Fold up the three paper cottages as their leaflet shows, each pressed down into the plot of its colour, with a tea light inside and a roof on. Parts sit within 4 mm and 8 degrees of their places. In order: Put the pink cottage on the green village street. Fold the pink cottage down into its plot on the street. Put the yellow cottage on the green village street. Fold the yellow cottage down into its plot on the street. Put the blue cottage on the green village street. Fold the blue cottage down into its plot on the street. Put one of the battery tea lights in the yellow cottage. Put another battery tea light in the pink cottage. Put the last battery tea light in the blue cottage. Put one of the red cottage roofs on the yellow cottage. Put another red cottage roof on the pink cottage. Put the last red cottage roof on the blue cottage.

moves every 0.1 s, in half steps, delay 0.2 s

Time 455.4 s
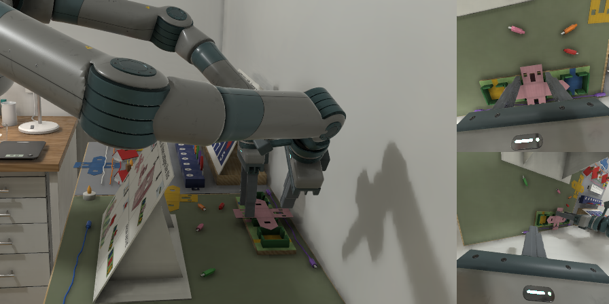C517 R535608512493582557490443581000e468540428 L520645590500600500486500599067e462534637

L534498508
L533498510501500498497
L529496508
L524496506501500498497
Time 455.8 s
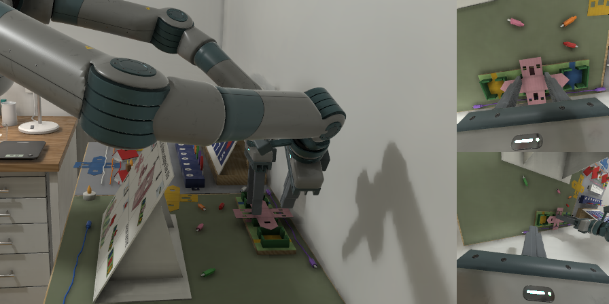C517 R535608512493582557490443581000e468540428 L525644591499600500486500599061e463535633

L515498504
L510502502498500499497
hold
L500500500500500500497
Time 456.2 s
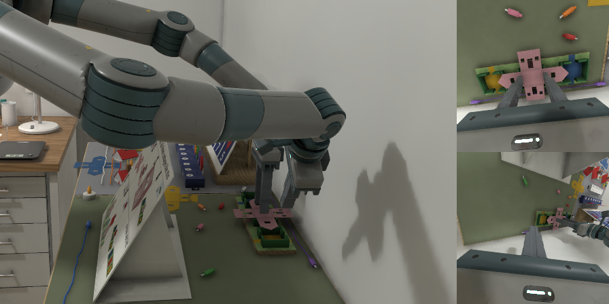C517 R535608512493582557490443581000e468540428 L530644592500600500486500599055e464537630

hold
L497498501501500498497
hold
L497498503500500500497
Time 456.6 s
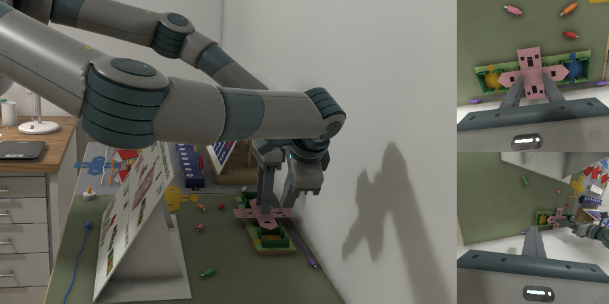C517 R535608512493582557490443581000e468540428 L530645591500600500486500599049e464538629

hold
L497498501500500500497
hold
L497498501500500500497
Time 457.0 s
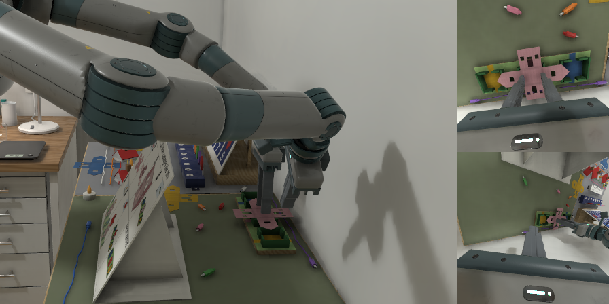C517 R535608512493582557490443581000e468540428 L531645592500600500486500599043e464537629

hold
L497498503500500500497
hold
L495496502498500499497
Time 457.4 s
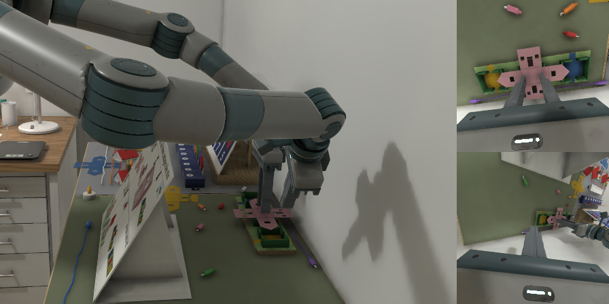C517 R535608512493582557490443581000e468540428 L531645592500600500486500599037e464538629

hold
L497496501500500500497
hold
L497498501500500500497
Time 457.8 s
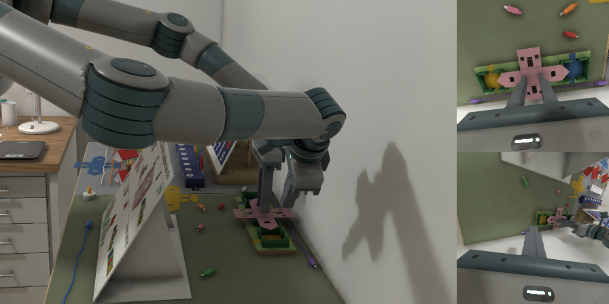C517 R535608512493582557490443581000e468540428 L530645592500600500486500599031e464537629

hold
L497498501500500500497
hold
L497498501501500498497
